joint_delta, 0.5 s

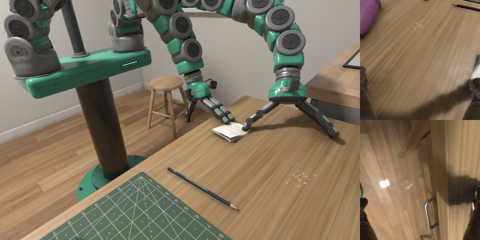R joints -48 17 18 22 108 -10 -97, 674 78 716, 39 -4 -92, 91 -11 39, 126, tips 0 -102 125, 12 105 127, -12 104 127. L joints -11 27 11 6 38 21 1, 916 101 765, 35 -54 -77, -88 -47 -6, 126, tips 0 102 125, 12 -102 129, -12 -103 128. Camera 1058 -408 1099, -63 59 -51, 71 70 -6

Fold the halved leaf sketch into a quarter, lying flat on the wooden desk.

R493502509497522499465500t500500500i500496503m500498502 L498485497512485492500500t500499501i500500500m500500500
